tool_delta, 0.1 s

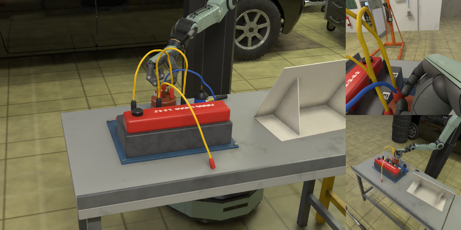R -24 691 1554, 14 77 -63, -97 0 -22, 2, tips 24 40 128, 25 67 131, 8 54 76, -14 51 67. Base. Camera 843, 1 46 89, 100 -2 0

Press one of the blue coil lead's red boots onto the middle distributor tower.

R495500501499506501498t502513493i502489493m500500500r500500500 B500500500
